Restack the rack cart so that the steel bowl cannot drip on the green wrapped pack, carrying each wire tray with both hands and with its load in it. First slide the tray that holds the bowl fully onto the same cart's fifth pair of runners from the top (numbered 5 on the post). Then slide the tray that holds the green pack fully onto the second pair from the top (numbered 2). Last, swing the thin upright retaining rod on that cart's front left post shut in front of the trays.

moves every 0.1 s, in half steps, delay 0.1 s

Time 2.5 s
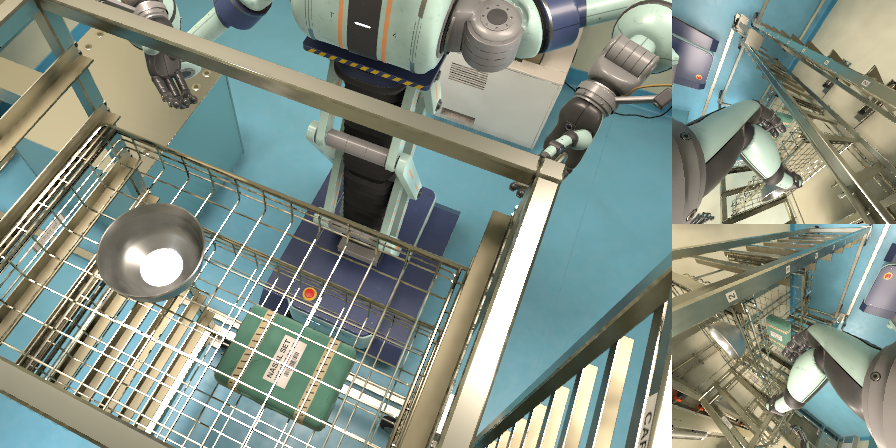C560 R426691430555473421496593464072t515503624i521590625m504591625r488591622e404755511 L571682374427488433504401514072t515497624i521409625m504409625r488409622e653680479

R492542506523508467500 L510552501526492519500
R492540506522510469500 L508552502526492517500
R492540506520510469500 L505552504528492517500
R492540504520510469500 L501552503528492517500
R495542503522510469500 L499552502528492517500
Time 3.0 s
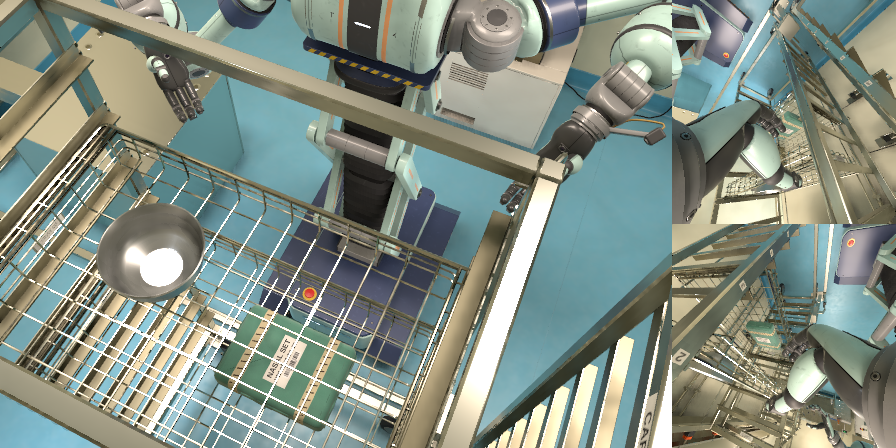C560 R423704430539475411524596484072t515503624i521590625m504591625r488591622e410760517 L572698373434494425523403488072t515497624i521409625m504409625r488409622e653680479

R495542503522510469500 L496554505529494515500
R495540503522510471500e517512499 L494552505527492515500
R495540503522512469500 L492552506527492515500
R496540501522512469500 L487550507529492515500
R498542499522512471500 L486550506529492515500e506494433
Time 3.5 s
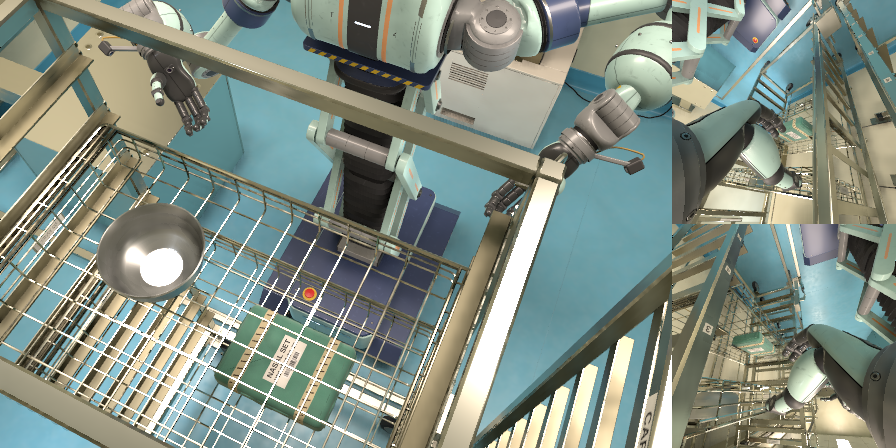C560 R421716430524485404549587499072t515503624i521590625m504591625r488591622e416764521 L570712373440504420538414467072t515497624i521409625m504409625r488409622e653678475

R500542500522512471500 L483550507529492513500
R503540499522514471500 L481550509529492513500
R503540499522514469500 L478550510529492513500
R505542497522514469500 L474550509529490513500
R506542495522514471500 L470548509527490513500
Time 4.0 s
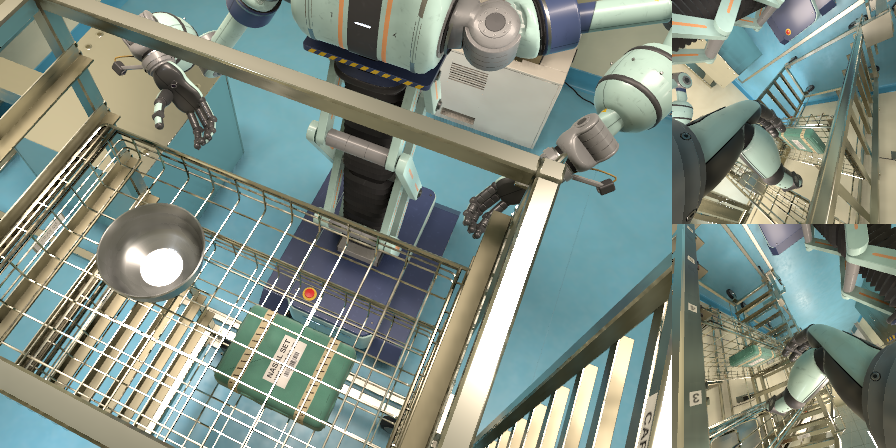C560 R420727428511499401571570507072t515503624i521590625m504591625r488591622e421766525 L564726374445518419552431450072t515497624i521409625m504409625r488409622e654676465

R508542494522514471500 L465548512527492513500
R508540494522514471500 L462546513529492513500
R510540495522516471500 L460546513530492511500
R511540493522516471500 L458546514530492511500
R511540491524516472500e512510476 L458546512530492511500
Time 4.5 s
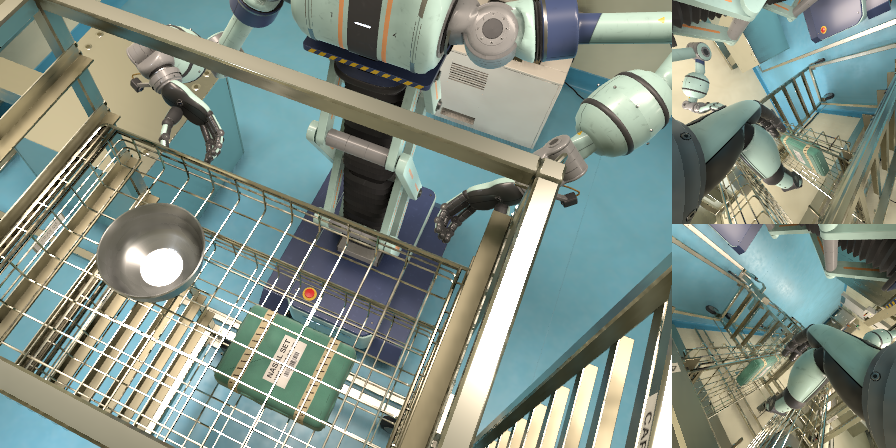C560 R422739426499518402588548508072t515503624i521590625m504591625r488591622e426769527 L553739377449533421563452439072t515497624i521409625m504409625r488409622e652675449

R511540491524516472500e511510472 L457546510530490511500
R514540490522516471500 L458544506530490511500
R514542488522516471500 L457544503530492511500
R514540488521516473500 L460542500530492511500
R515538486521518473500 L461542498531492510500
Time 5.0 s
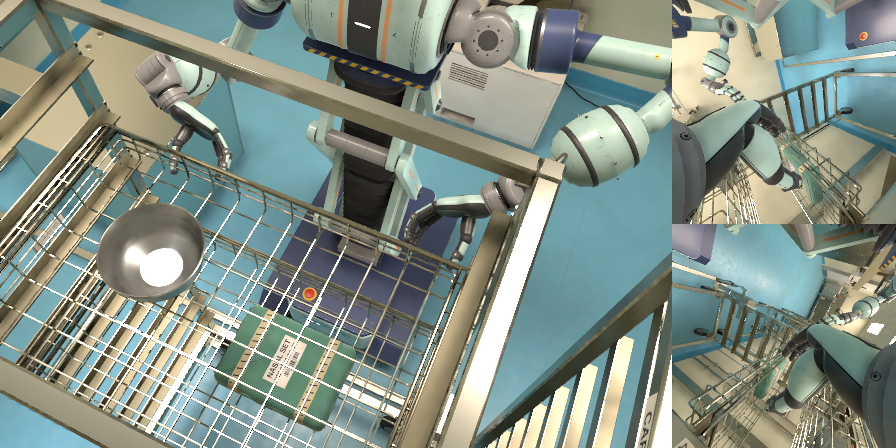C560 R425751422492539408598522501072t515503624i521590625m504591625r488591622e432772525 L541752378451548428572476435072t515497624i521409625m504409625r488409622e648681430

R515538486523518474500 L461540496531492510500
R516538484523518474500 L463540492531490510500
R516538482523518474500 L461540490531490510500
R514538481520518475500 L460538487531490508500
R514536481520520475500 L460536487531492508500e459582456
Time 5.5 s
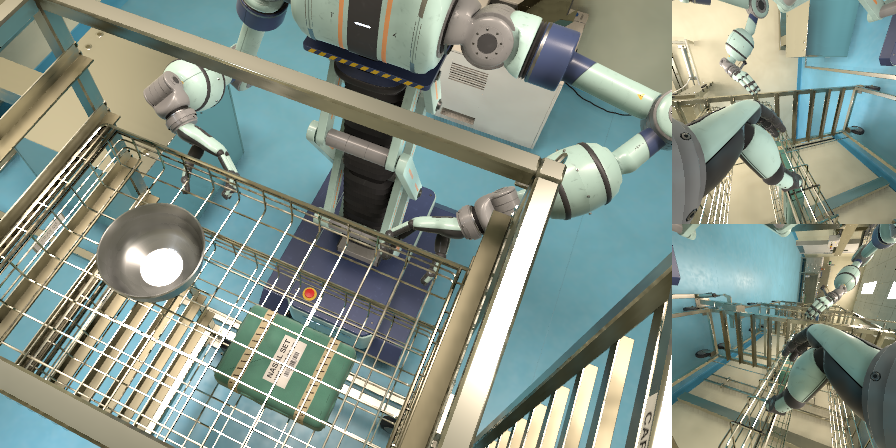C560 R428761418490557418599502489072t515503624i521590625m504591625r488591622e437774522 L531762376452561438578498437072t515497624i521409625m504409625r488409622e644699420

R514534481520518475500 L462534486529492509500
R513530485517516478500 L468528488523494507500
R509520490511510487500 L479520493517496505500
R507510498506506494500 L490508497510496503500
R504502501
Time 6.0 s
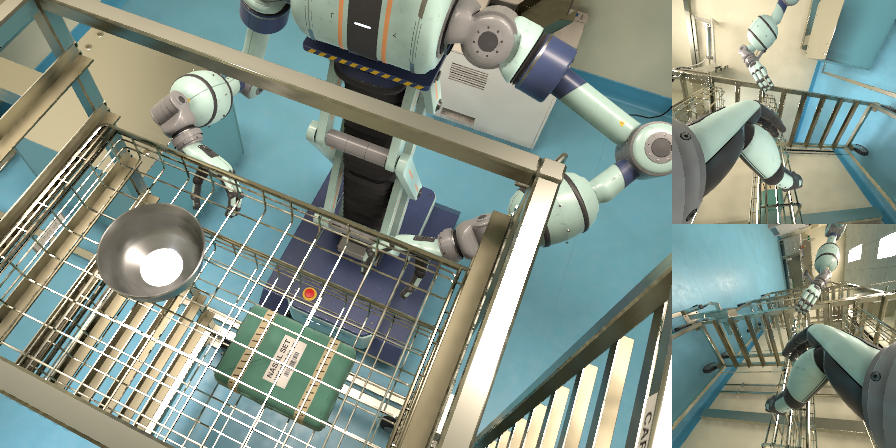C560 R431771414491571430595485473072t515503624i521590625m504591625r488591622e442776517 L521771373451572451581518444072t515497624i521409625m504409625r488409622e637713413

hold
hold
hold
hold
hold
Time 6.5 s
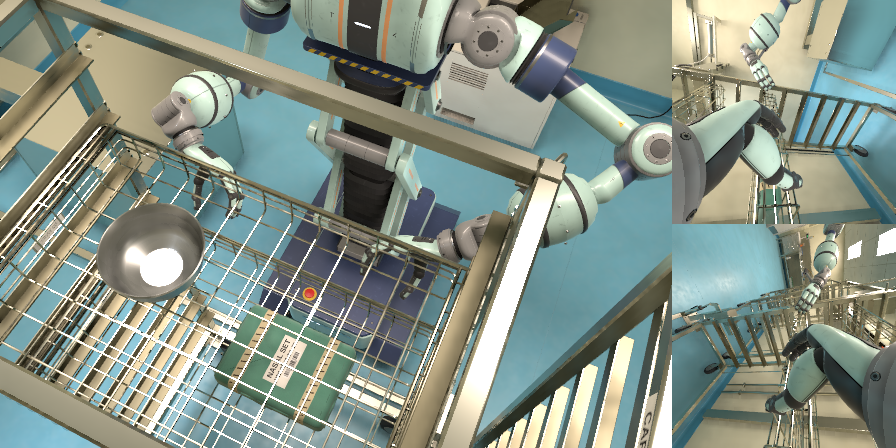C560 R431771414491572431595485472072t515503624i521590625m504591625r488591622e442776517 L521771373451572451582518445072t515497624i521409625m504409625r488409622e636713413

R500498506 L503498505
hold
hold
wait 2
Re465490497 L501498503
Re436478518
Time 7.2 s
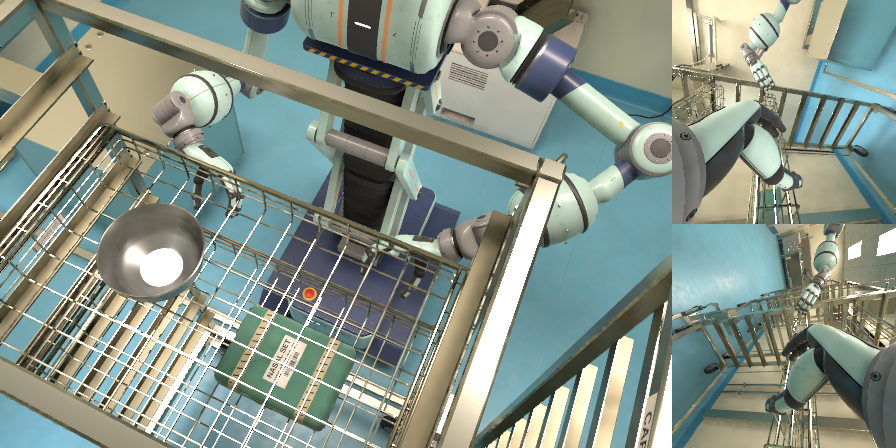C560 R431771414491572431595485472072t515503624i521590625m504591625r488591622e442776517 L522771373451572451582518445072t515497624i521409625m504409625r488409622e637713413

Re421468525
Re420462521
Re421458517
R503500503e422454513
Re424452508
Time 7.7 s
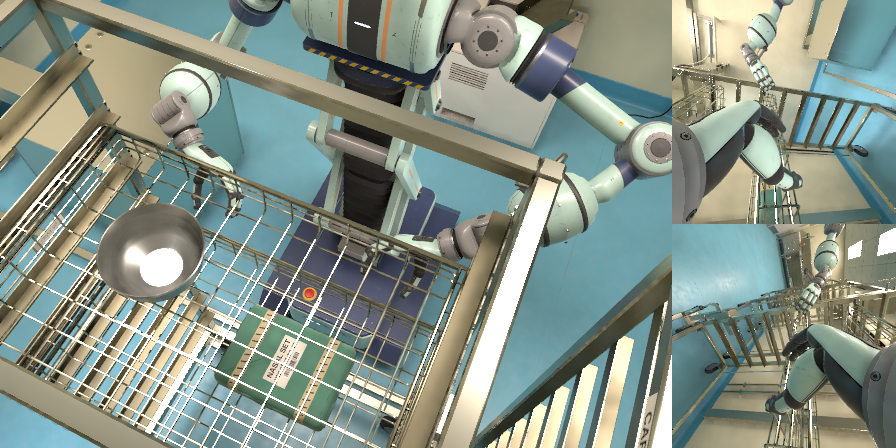C560 R431771414491572431595485472072t515503624i521590625m504591625r488591622e425768527 L522771373451572451582518445072t515497624i521409625m504409625r488409622e637713413

Re428450503
Re430446497
R501498504e433444494
Re437444489
R501500504501498498500e442444484
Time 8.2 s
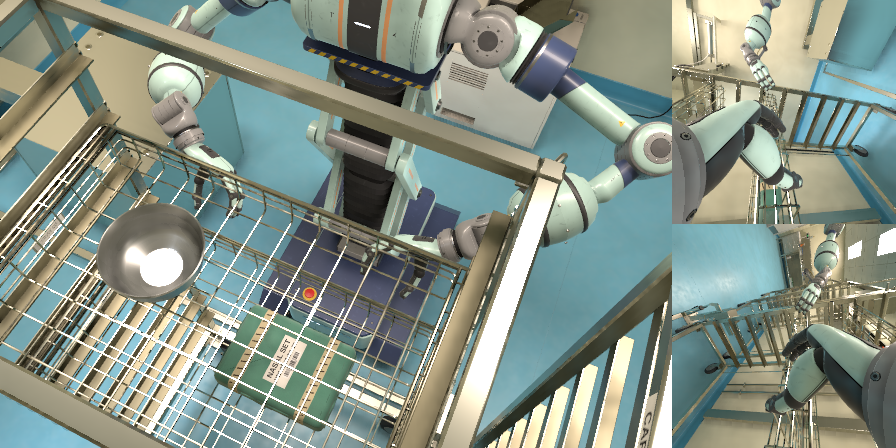C560 R431771414490572431595486472072t515503624i521590625m504591625r488591622e407753533 L522771373451572451582518445072t515497624i521409625m504409625r488409622e637713413

Re448446479
R501498504e455448477
Re460452475
Re466460475
hold
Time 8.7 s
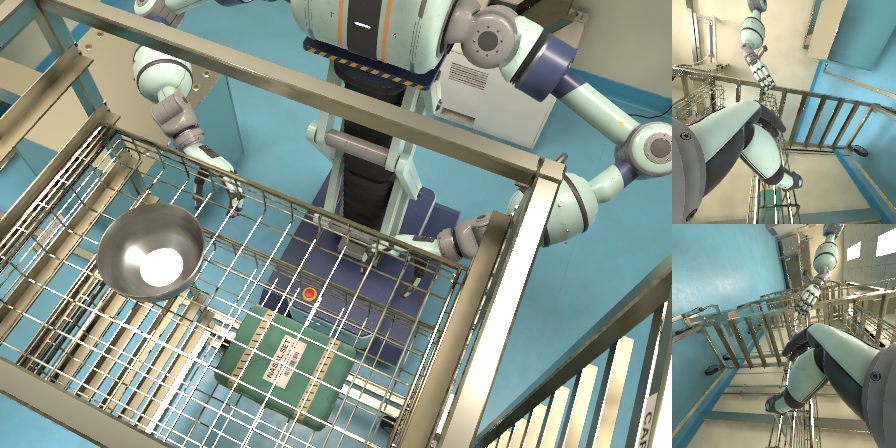C560 R431771414491572431595485472072t515503624i521590625m504591625r488591622e393736533 L522771373451572451582518445072t515497624i521409625m504409625r488409622e637713413

hold
hold
hold
R496502492 L496500492
R488504479 L490504480
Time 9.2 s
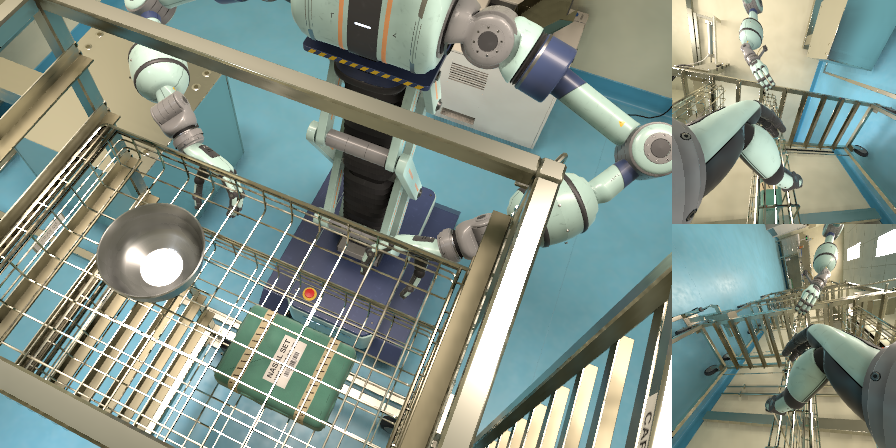C560 R431771414491572431595485473072t515503624i521590625m504591625r488591622e391732532 L522771373451572451582518445072t515497624i521409625m504409625r488409622e637713413

R481506467 L482506465
R478506457 L476506457
R480504462 L478502462
R484500470 L484500470
R488498477 L491498476
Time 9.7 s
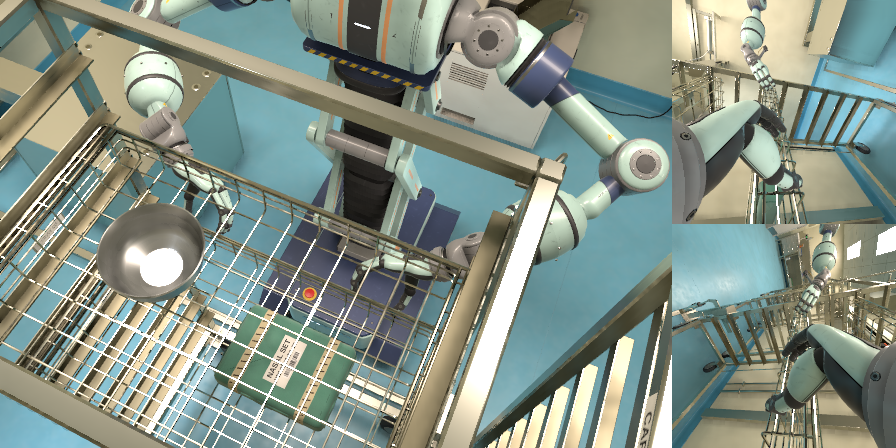C560 R427772405492572431595485473072t515503624i521590625m504591625r488591622e392738525 L517773364451572451582518445072t515497624i521409625m504409625r488409622e631719409

R490498478 L491496476
R491498481 L490498478
R492498487 L494498486r498501500
R501496509r499500500 L505496506
R511492531 L514492528
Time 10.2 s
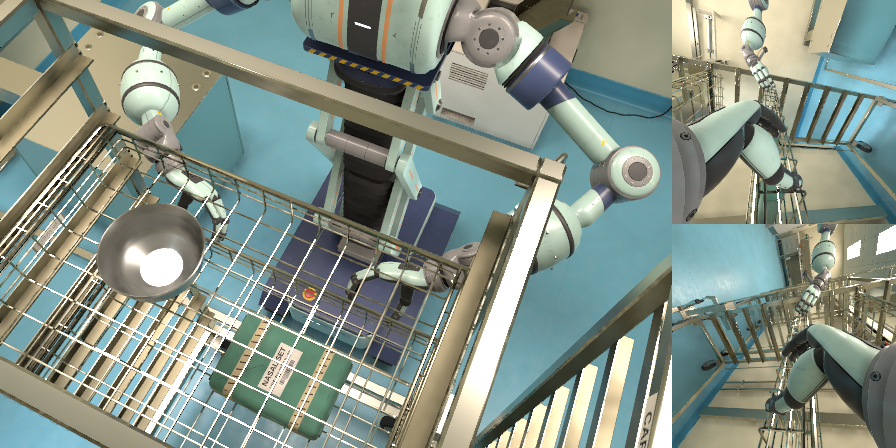C560 R424772400492572431595485473072t515503624i521590625m504591625r488591621e393741520 L514773359451572452581518445072t515497624i521409625m504409625r489408621e628722406

R526486558 L526488556
R531476575500504500500 L536478574500498500500
R524450570504512495500 L538448564506490502500
R510420554506520487500e478442524 L535420542512482502500
R496398532510526482500e479446508 L531398516518474502500
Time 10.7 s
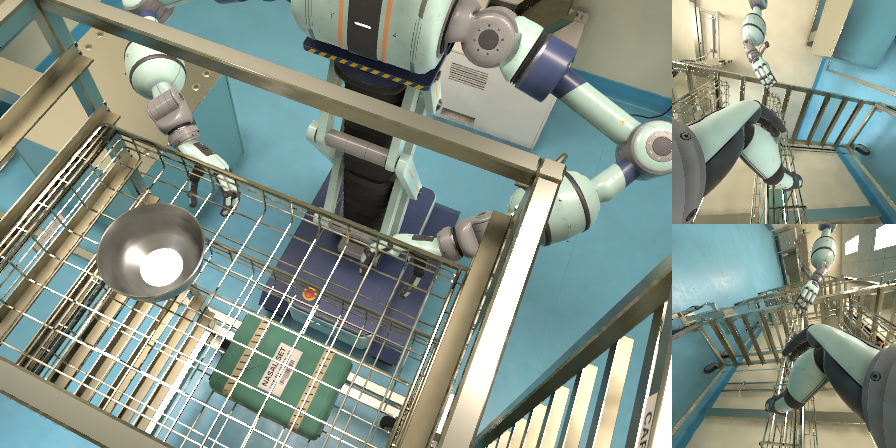C560 R430767412490572432594484469072t515503624i521590625m504591625r487591622e390731531 L521767371452573451583519448072t515497624i521409625m504409625r487409621e636712412

R486390517512530481500e482456492 L526388498522470503500
R482382511514532481500 L524380491522468503500
R481382513514534481500 L524380491522468503500
R483384515512534481500 L525382493522468505500
R481382513510532480500 L525380493522468505500
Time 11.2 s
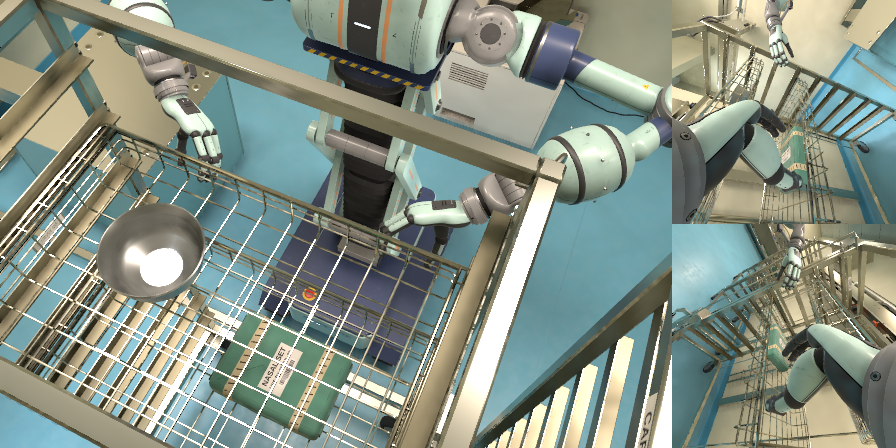C560 R426736417485582444577474441072t515503624i521590625m504591625r487591622e384714534 L529736371465582454593528478072t515497624i521409625m504409625r487409621e644695419

R482382509510530480500 L522380490520470504500
R484384503509524484500 L518382489518476503500
R487386496505516489500 L510386488512484502500
R490392493 L502394488
R495416494500502500500 L499418491502498501500
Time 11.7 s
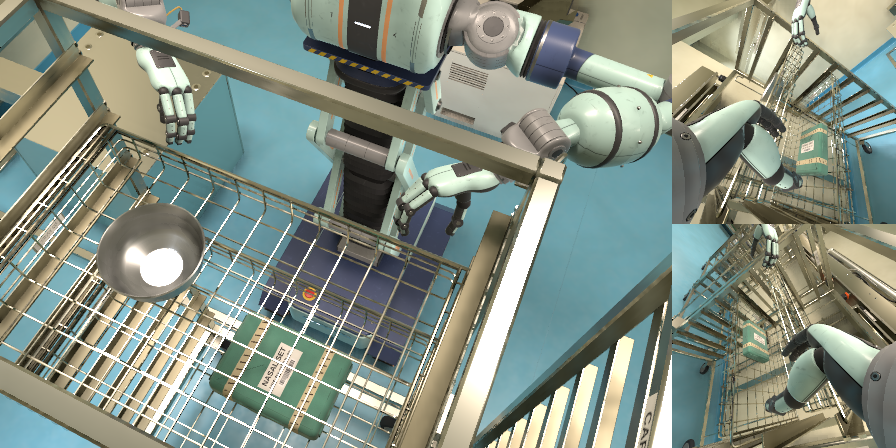C560 R423709418486588454559470425072t515503624i521590625m504591625r487591622e381711523 L533708368472587459595531502072t515497624i521409625m504409625r487409621e644691420

R497444497 L499446496
R499472502 L502472501
hold
R501496504
hold
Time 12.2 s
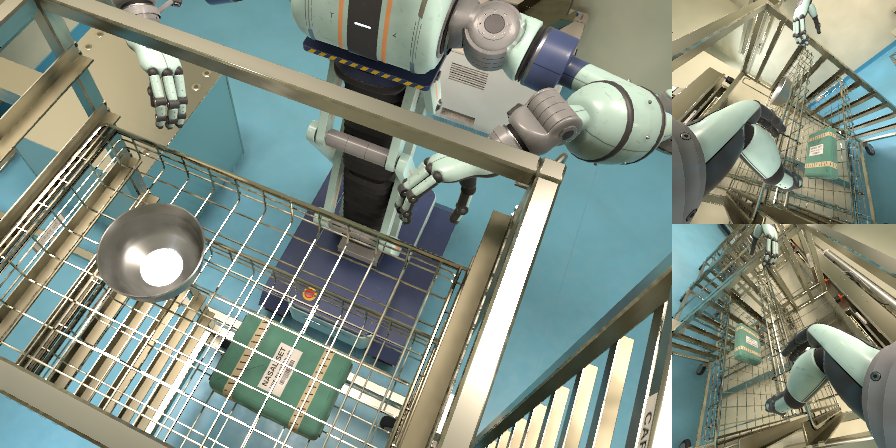C560 R422696417486588454559470425072t515503624i521590625m504591625r487591622e380709513 L532696367472587460595531503072t515497624i521409625m504409625r487409621e640693413

hold
hold
hold
R500494506e501502484 L503494505e485502483
R500482506e501490484 L503480505e485490481
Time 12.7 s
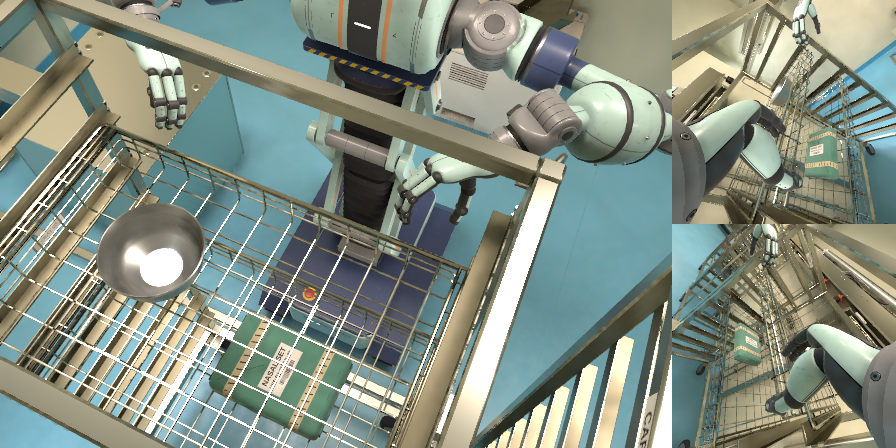C560 R422696417486588454559470425072t515503624i521590625m504591625r487591622e380709512 L532696366472587460595531503072t515497624i521409625m504409625r487409621e640693413

R501466504e502478480 L503464503e484480478
R501460504e502470480 L503460503e484472478
R501468503e502476482 L504470501e485476481
R501486504e502496482 L503486503
Re503508478
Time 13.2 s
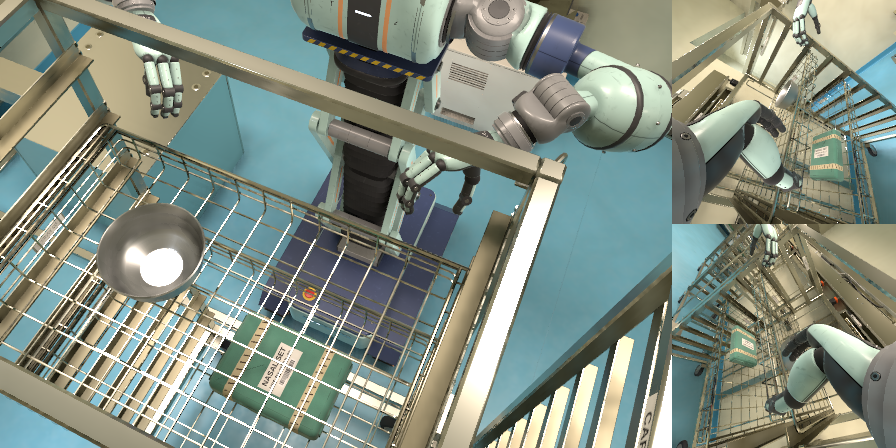C560 R422689417486588454559470425072t515503624i521590625m504591625r487591622e380702513 L532689366472587460595531503072t515497624i521409625m504409625r487409621e640686414

hold
hold
hold
R496500492 L499500491
R490502480 L492502479
R479508460 L484508457
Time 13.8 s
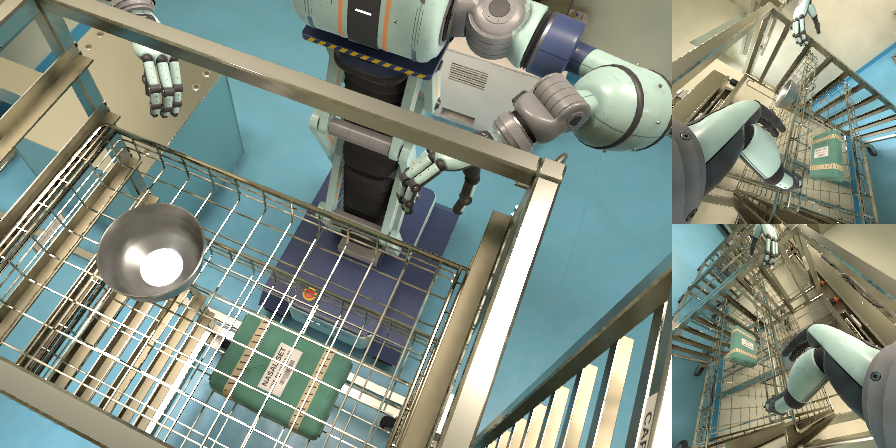C560 R422688416486588454559470425072t515503624i521590625m504591625r487591622e380702512 L532689366472587460595531503072t515497624i521409625m504409625r487409621e640685413

R471512447 L477514445
R471520445 L478522443
R476530455 L483530455
R488538477 L493536477
R497542497 L499540496497500501500
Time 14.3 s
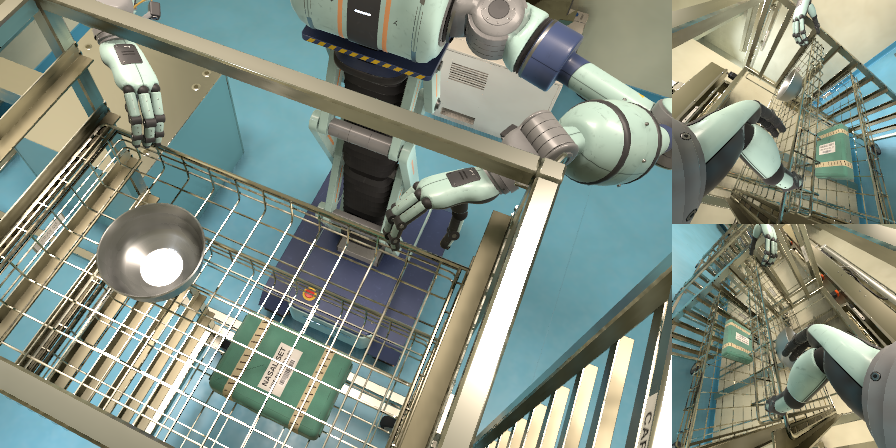C560 R415693403486588454559470425072t515503624i521590625m504591625r487591622e381706504 L527694353472588461595531503072t515497624i521409625m504409625r487409621e633690404

R503538509 L506542506
R505532510 L507534511
R506522514499500497500 L508520513502500501500
R507514523502498494500 L510510522504502501500
R515510540503494490500i502495501 L517506539508504502500i502505501
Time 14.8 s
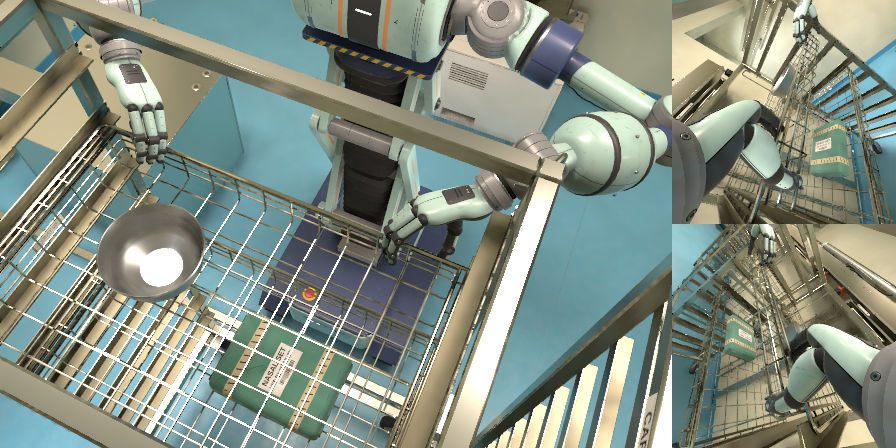C560 R415702403486587453558469425075t515503624i518595624m504591625r487591622e382710509 L527702353471587460595532503074t515497624i519406624m504409625r487409621e635691407

R520504557502490488500i503494501 L526504556511506505500i502505501
R525504573501488484500i503494501 L535504570514508509500i503506501
R525506579500488481500i503493501 L538504573514510509500
R523506574501490484500i502494501 L534502565512508508500i503507501
R518506564503490484500i501495501e508492547 L529502555511506505500
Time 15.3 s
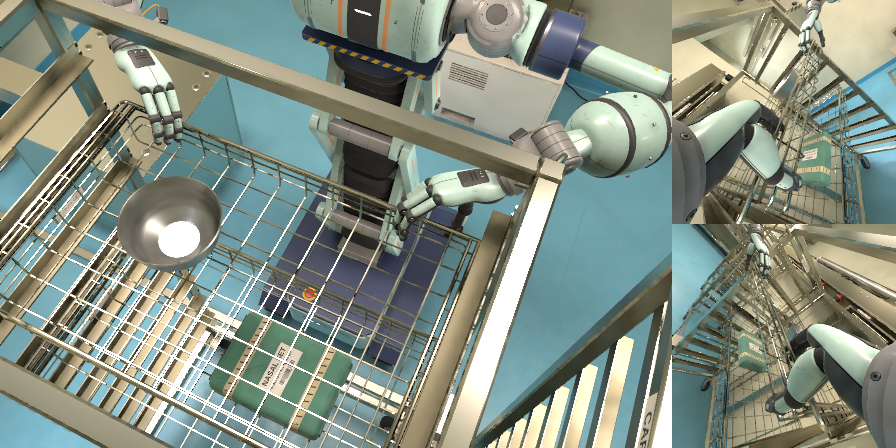C560 R421704416501589453559462429073t515503624i521591625m504591625r487591622e382705526 L532704366464589470593538502073t515497624i521408625m504409625r487409621e644684420

R518504556502490486500e511520526 L525504548511506505500i501505501
R522504557501490484500e517554514 L528504551513508506500
R526504565500490481500t499500500 L531502560514508509500i500503501
R530504572500490481500i501498501 L536502572516508509500
R532502577502490482500 L537502577516508509500i499502500
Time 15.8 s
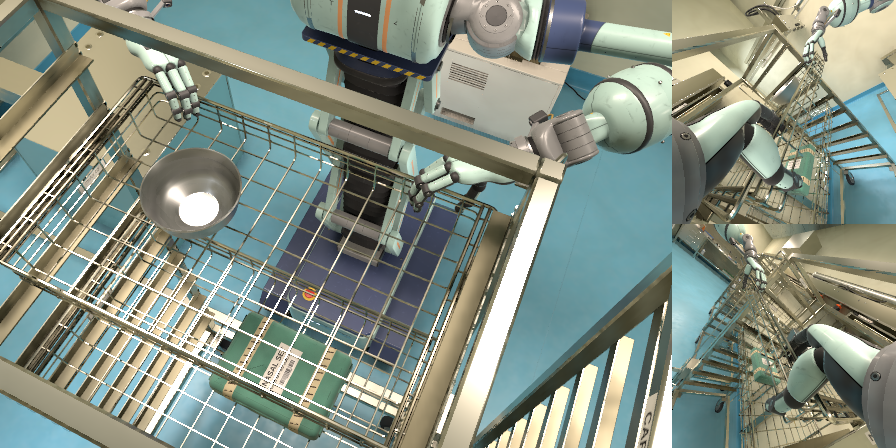C560 R427705429518588455558454433072t516503624i522589626m504591625r487591622e387713537 L539705379458589483590543502072t515497624i522411626m504409625r487409621e650674435

R532502573502488482500 L536502572514508509500i499501500
R529502561503490484500i500497500 L531504560513506506500
R521502546502492488500i500498500 L524504545511504505500i500499500
R513502531500494492500 L517502533510504503500
R508500521499496496500 L512502523
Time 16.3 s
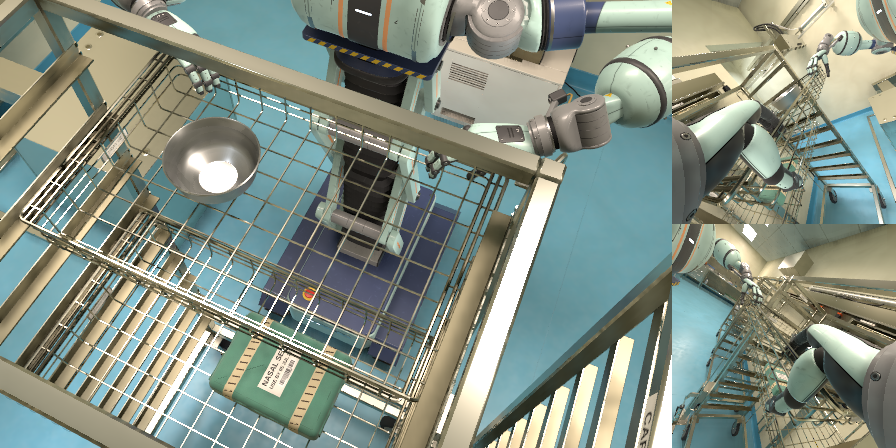C560 R434706444533585458556447436072t515503624i521589626m504591625r487591622e398730542 L545705395451587495587550504072t515497624i521411626m504409625r487409621e653670451

R506498514501498498500i500499500 Li501500500
hold
hold
R501498504i501500499
Li500501499
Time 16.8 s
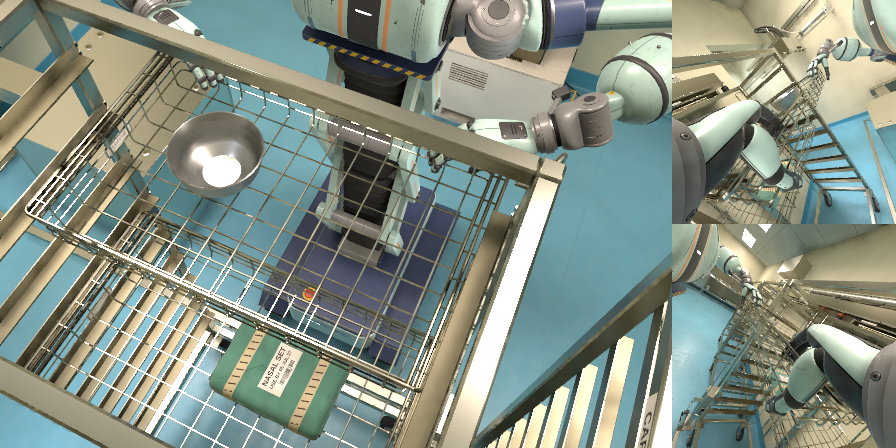C560 R435706447536584459555446437072t515503624i521590626m504591625r487591622e400732543 L546705397450587498587550504072t515497624i521409626m504409625r487409621e653670453

R494498506 L509498499
R479498506 L521498488
R463498510497498501500 L539500475497502501500i501499500
R449496515494496505500i500501500 L560500469496502501500i500499500
R451496516488490511500 L560500470491508503500i500499501
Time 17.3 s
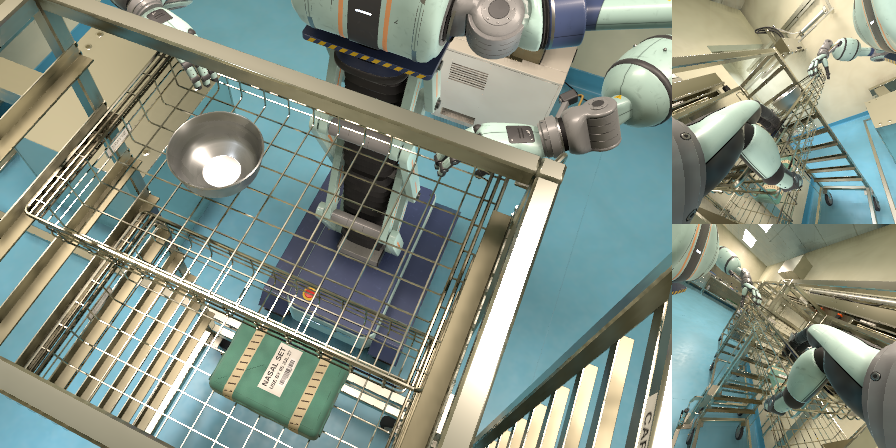C560 R431706447536584459556446437072t517503624i521590625m504591625r487591622e400732543 L550705394450586498586550503072t515497624i521410625m504409625r487409621e653670454

R464496508484486516500t496500500 L537500476482514505500
R477498499481484519500 L515502479477520507500
R485498495481482521500 L507502483474522509500
R484496497479482521500 L509502484472522508500
R484496499479482521500t501500500 L511500487472522508500
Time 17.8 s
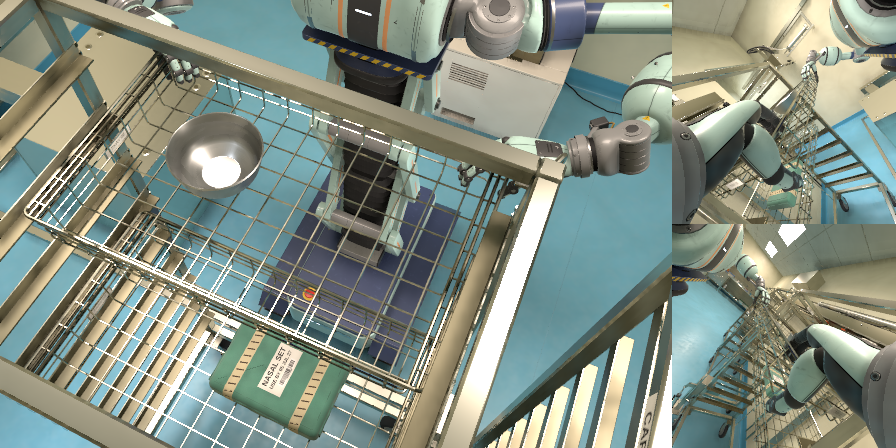C560 R422706448530582452570447452073t514503624i521591625m504591625r487591622e400734541 L558706387444582491582554484073t515497624i521409626m504409625r487409621e654674452

R481498488479484521500 L507500485474522509500
R475498467481484521500 L504500480474522509500
R469498446481484519500e458464447 L500502475472522508500
R466500435481484519500e459462437 L495500469472522508500
R465500430482484517500e463466432 L490498463474520509500
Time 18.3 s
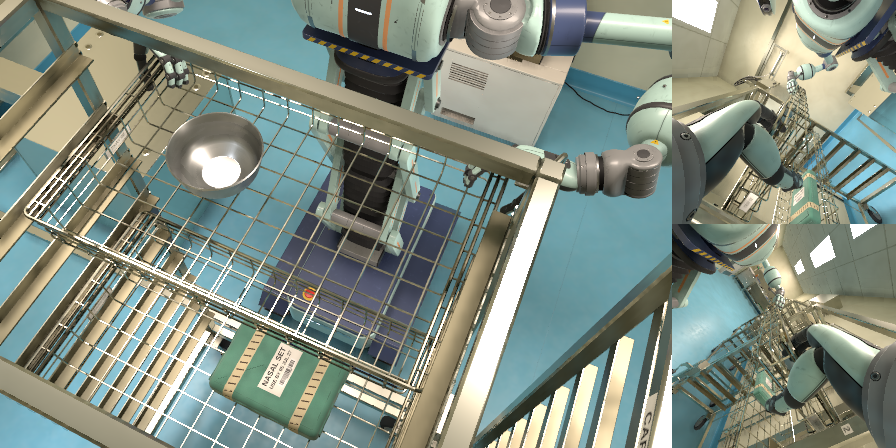C560 R415705440523578441585454473073t515503624i521591625m504591625r487591622e395730534 L559706382435574484572553455073t515497624i521409626m504409625r487409621e653679444

R465502432484486516500e466468427 L488500458477520507500
R472502443488492513500 L487502462482514505500
R480502458 L487502467491508503500
R490500478 L493502477i500501500
L497502489
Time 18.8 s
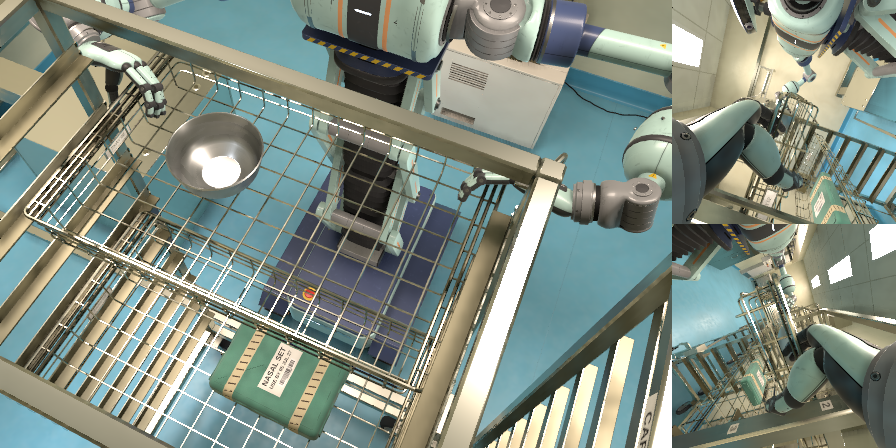C560 R407706424520573435592463487073t515503624i521591625m504591625r487591622e388724521 L555705372429568481561547437073t515497624i521408626m504409625r487409621e649682431

R501498503 Li500502500
Li500503500
L503500503
Rt500504500i500494501m500497500r500496500 Lt500496500i500501500m500503500r501504500
R503500503t500505500i500493501m500495500r500495500 L501500503t500494500m500505500r501506500
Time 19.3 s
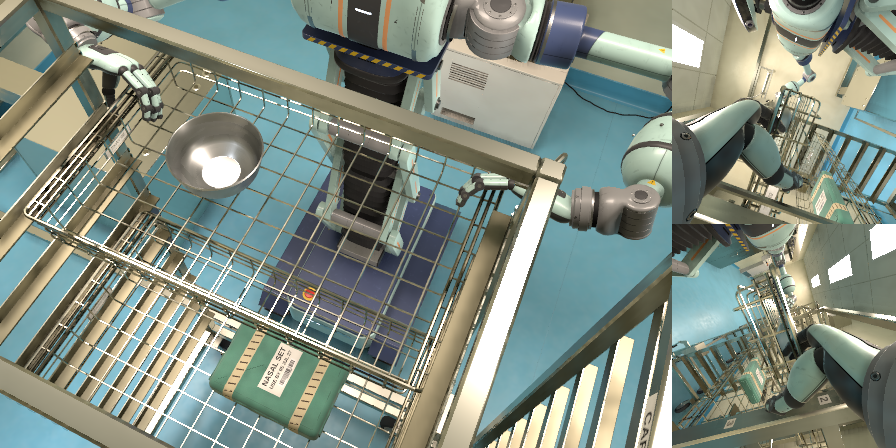C560 R406706422520573435592463486073t515503624i521591625m504591625r487591622e388724520 L554706370428567482561547436073t515497624i521409625m504409625r487409621e649683429

Rt500505500m500495500r500495500 Li500499500m500505500
R503498503t500505500i500496500m500495500r500495500 L501500504t500495500m500505500r500505500
R503498503t500505500i500496500m500495500r500495500 L500500506t500495500m500505500r500505500
R503500503t500505500i500496500m500495500r500495500 L498500506t500495500m500505500r500505500
R503500503498498499500t500504500i500495500m500495500r500495500 Lt500496500m500505500r500505500
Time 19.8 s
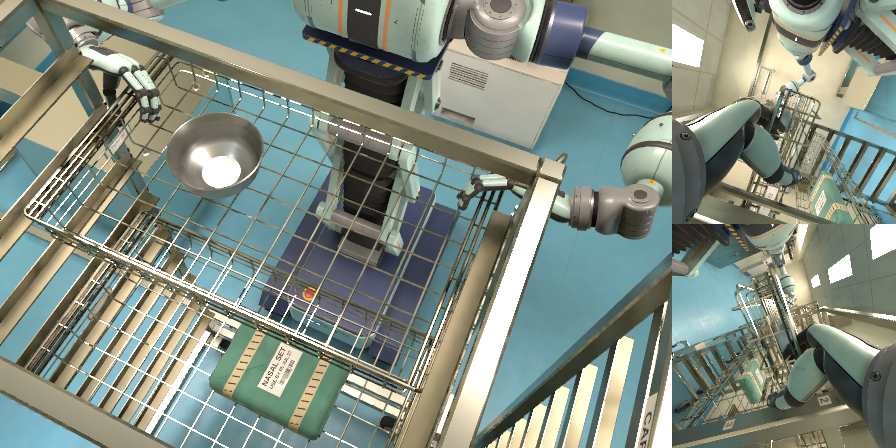C560 R406706421520573435592463486058t515510624i521582626m504583625r487584622e388724520 L554706370428567482561547436062t515490624i521408625m504417625r488417621e649683429

Rt500504500i500495500m500495500r500495500 L499500504t499496500m500505500r500505500
R501498503t500504500i500495500m500495500r500495500 L498500506t499496500m500505500r500505500
R503500503t500504500i500494500m500495500r500495500 Lm500505500r500505500
Rt500504500i500494500m500495500r500495500 L501498504498498499500t500497500m500505500r500505500
Rt500504500i500497500m500495500r500495500 Lt500497500m500505500r500505500
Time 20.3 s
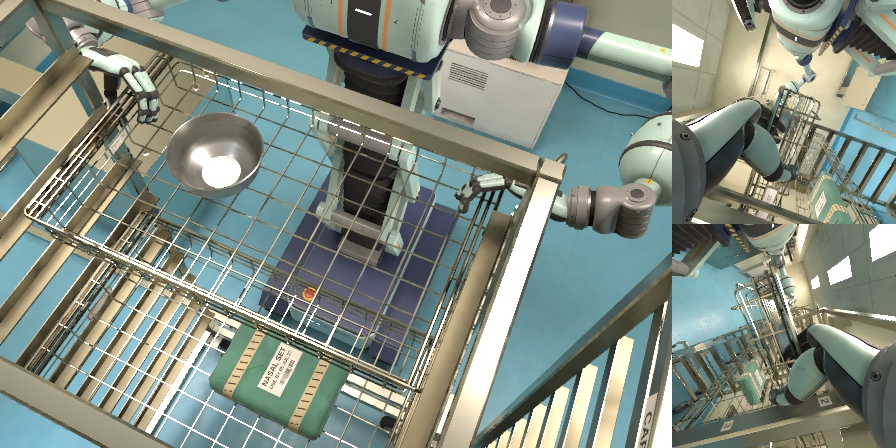C560 R407706421520573435592463487044t515516624i521575626m504576625r487576622e388724519 L553706370428567482561547436052t515484624i521408625m504424625r488425621e649683430

Rt500504500i500501500m500495500r500495500 Lt500497500m500505500r500505500
R501498504500500500500t500504500m500495500r500495500 Lt500497500m500505500r500504500
Rt500504500i500501500m500495500r500495500 Lt500497500m500505500r500504500
Rt499504500m500495500r500495500 Lt500497500m500505500r500504500
R501500504t499505500m500495500r500495500 Lt500497500m500505500r500504500
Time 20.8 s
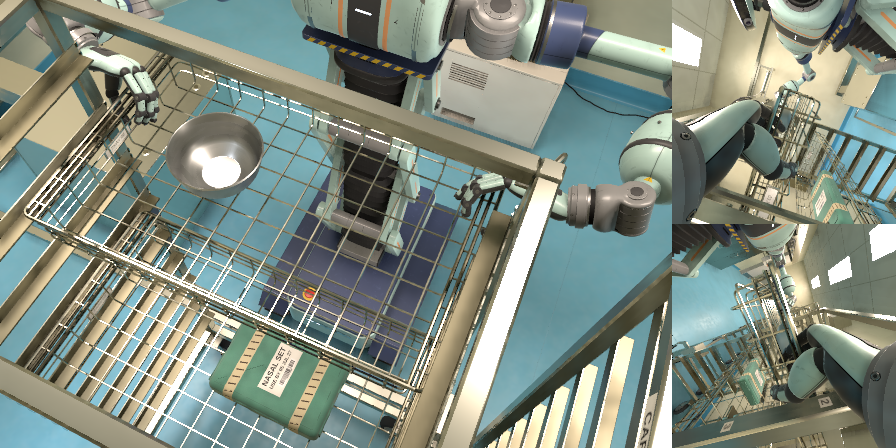C560 R407706421520573435592463487034t516522624i521573626m504568625r487568622e388724519 L553706370429567481561547436044t515479624i521408625m504432625r488432621e649682430

Rt500505500m500495500r500495500 Lt500496500m500505500r500504500
Rt500505500m500495500r500495500 Lm500505500r500504500
Rt500505500m500495500r500495500 Lt500496500m500505500r500504500
Rt500505500m500495500r500495500 Lt500496500m500505500r500504500
Rt500504500m500495500r500495500 Lt500496500m500505500r500504500
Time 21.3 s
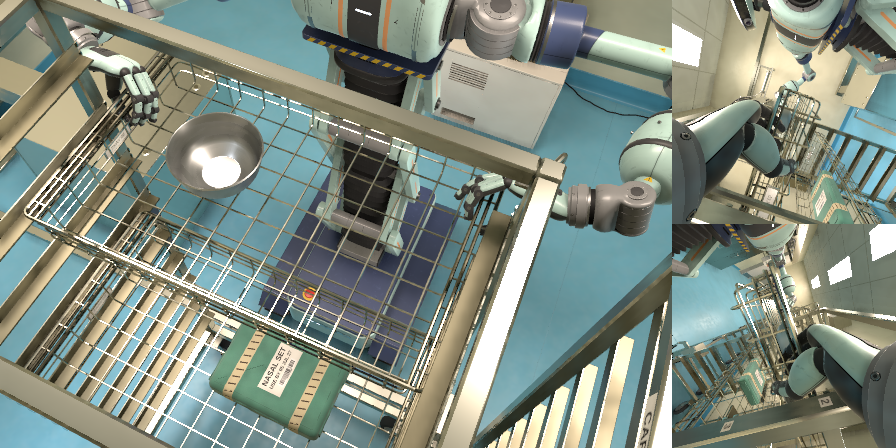C560 R407706421520573435592463487024t515528624i521573626m504561625r487561622e388724519 L553706370429567481561547436036t515475624i521408625m504439625r488438621e649682430

R501498504t500504500m500495500r500495500 L501498503t500496500m500503500r499500500
R501496504t500504500m500495500r500495500 L501496503t500496500m500500499r500499500
R503496509t500505500m500495500r500495500 L505494506t500496500r500499500
R507496517t501514495i499490498m500497498r500504500 L508496513t500497500
R516496530t503528487i499482495m500494495 L516498528t500496500
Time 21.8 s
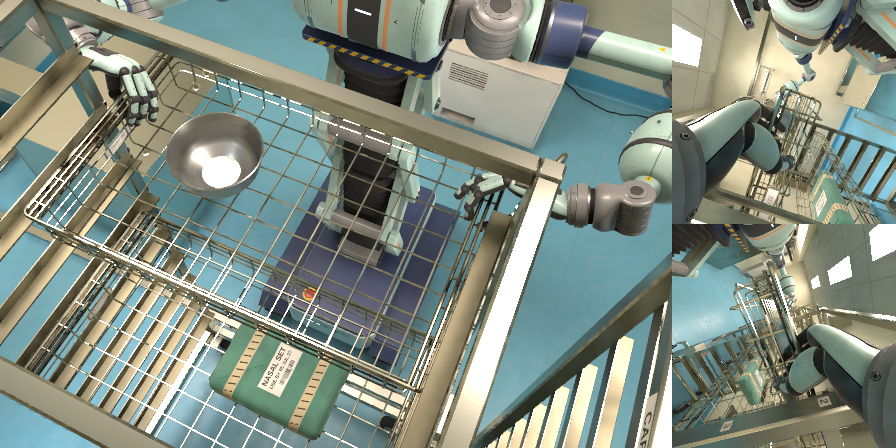C560 R407705421520573435592463487014t515533625i521573626m504552626r487553622e388724519 L553705370429567481561547436028t515469624i521408625m504442625r488439622e649682430

R525498548t506537479i499477492m501491493r501503499 L526498546
R534496565t506537478i500483494m501487492r500501500e513516527 L533498561t500496500e510502528
R540496580t506536478i500489497m501486491r501496498e520526531 L538498573t500496500
R542496587i500494499m500485491e524530531 L538496579t500500499i500502500r500492500
R541496588e527532527 L538496579500502500500t501494498i500506501m500502500
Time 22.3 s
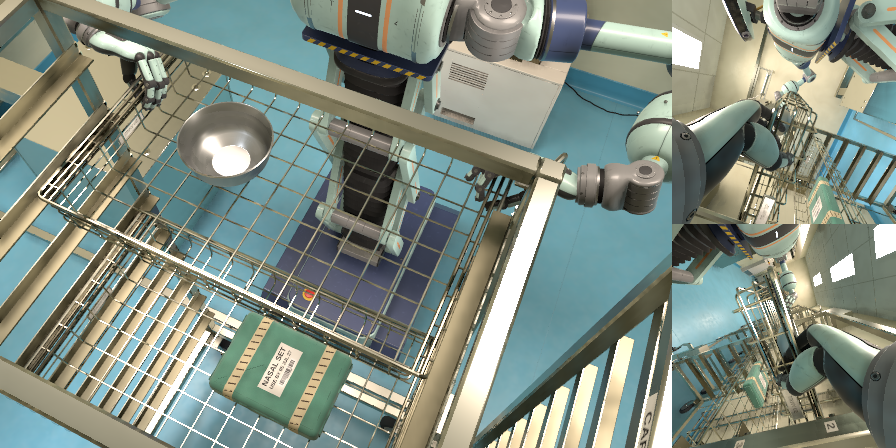C560 R413705431518574435592465485001t515539623i520557621m505553625r488556621e391726529 L559705381429567480562547437025t515465625i521408625m504442625r488439622e653681443

R539494582r500497499e529536522 L537498575
R536494572497496495500e525530514 L534498565i500504500m500502499r500498500
R531494556 L528498553i500502500r500501500
R522494538 L520498536t500494498
R512494523 L510498520t500493498i500502500
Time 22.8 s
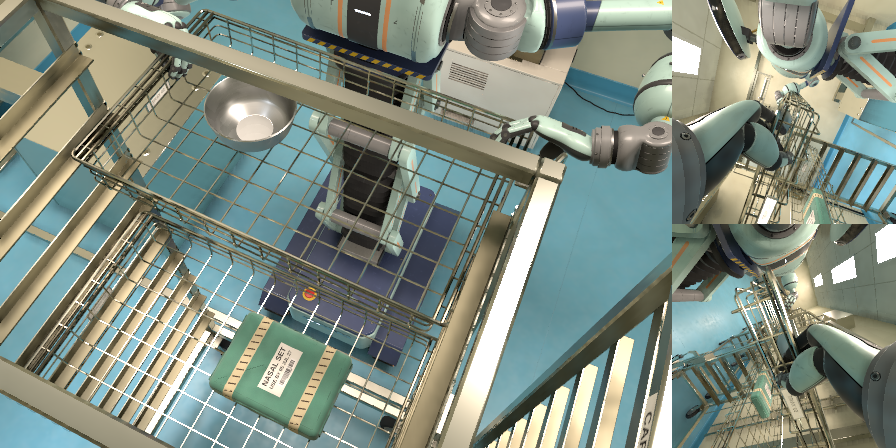C560 R421706449517574435592465484000t515540622i520558621m505553625r488555621e399735537 L568705398429567480561547436019t516463624i521414626m504444625r488431622e655679463

L503500509t500492498m500502500r500501500
R504494508 Li500502500
Rt505535480i500495500m501484490 Lt500491497i500502500m500503499r500502499
Lt500491497i500503500m500504499
R502492507t502519491i500497499m501492495r500499499 Lt500490497i500503500
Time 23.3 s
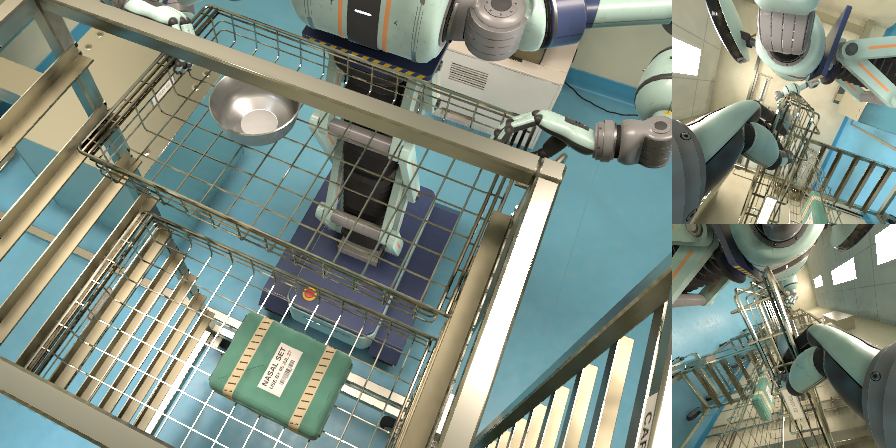C560 R422706451518574435592465485000t515540622i520558621m505553625r488555621e401737538 L569705400429567481561547436017t516462624i521416626m504444625r488433622e655678465

R498492508t500501500i500499499m501500500r500501500 L501496504t500489496i500503500m500505498
R495492509t500500499m501501500 L501494504t501488496i500503500m500506498
R493492510i500501500m500501500r500501500 Lt501487496i500503500m501508497
R491494510t500500499i500502500m501500499r500501500 L501494504t500487496i500504500m501509496
R491496508t500499500i500502500m501500499r500501500 L501492503m501511495
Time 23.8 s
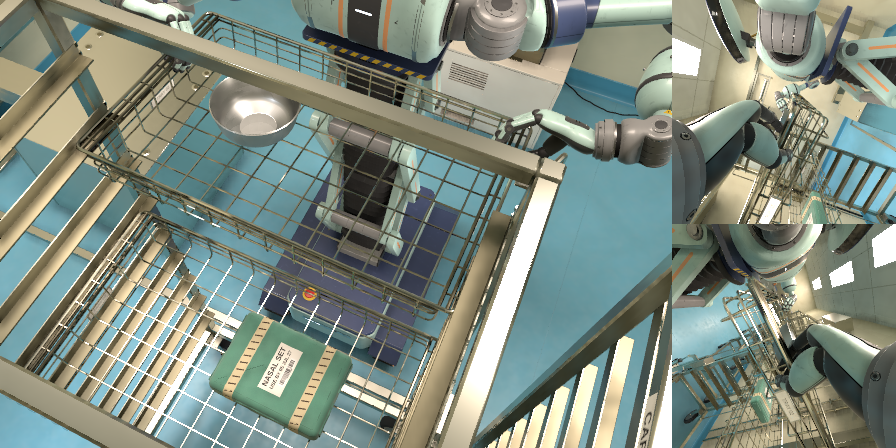C560 R422705452519574435592464486004t516538623i520558622m504555626r488557621e401737538 L569705400429567481561547436012t516459623i521421626m504443627r488434621e655678465

R486498498t500495501i500506501m500504499r500504500 L501492503t499487495i500503499m500512494r500501500
R479498479t500489502i500515502m500512499r500510499 Li500503499
R471500458t499486502i501522503m499517499r501510499 Lt499486494m501513493
R468502442500502500500t499485501i501519502m499518498r501516499 Lt499485494i500502500r500501500
R467502433t500486501i501514501m499512500r500513500
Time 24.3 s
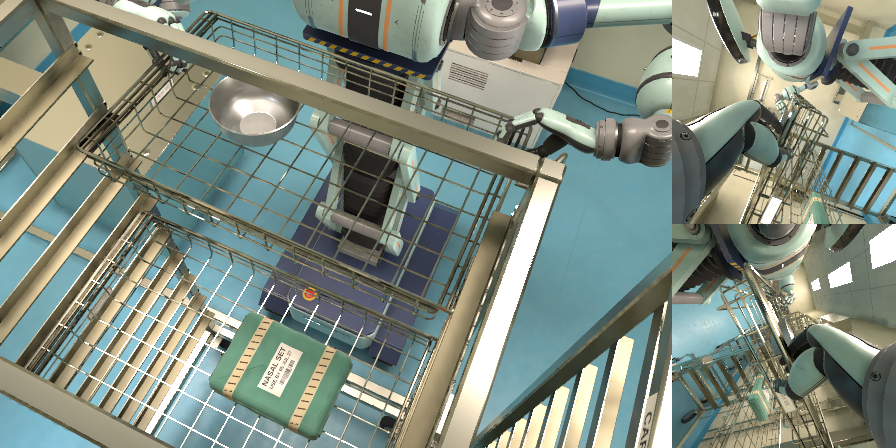C560 R418704448520573435592463487028t515529624i520575624m505568625r488567621e398734536 L569704400428567481561547436008t517457623i521426625m504442627r488435621e655678465

R467502431t500489500m500507500r499510501e459456451 Lt499484493i500502500m500514493r500501500
R465502432498504499500m500502501r499504501e464460442
R466502435t500497500i499500500e469466440 Lt499482492i500502500m500516492r500502500
R470502442i500499500e475474440
R478502457499502502500i500498500 Lt499480491i500503499m500517491r500503499
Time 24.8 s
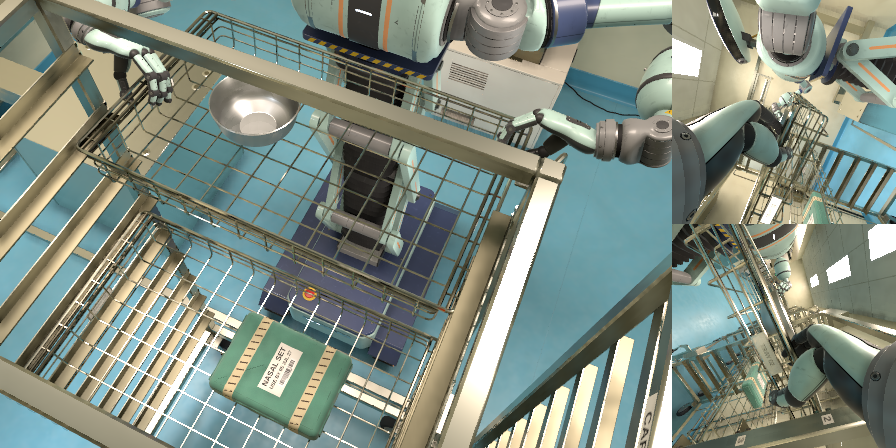C560 R409705429520573435591462485056t515514624i521588625m504580625r487581622e389724527 L569704400428567481561547436006t517456623i521429625m504442627r488436621e655678465

R488500477i500497500
R495498494i500497500 Lt500479489i500503499m502518490
Ri500497500 Lt501478489m505519490
Ri500497500 Lt502477489i500502500r501503500
Ri500497500
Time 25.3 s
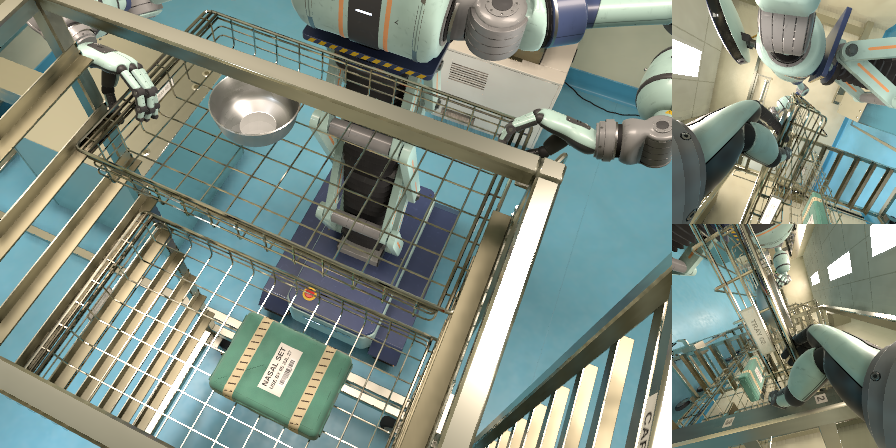C560 R406705422518573434592463484054t515513624i521584625m504580625r487581622e387722522 L569704400428567481560547436003t516455622i520432624m501442627r487437621e655678465

Ri500497500 Lt502476488i500502500m506520489
Lt502475487m506521488r501501500
R500502508 Lt502474486i500502499m505521487
hold
Lt501474486i500502499
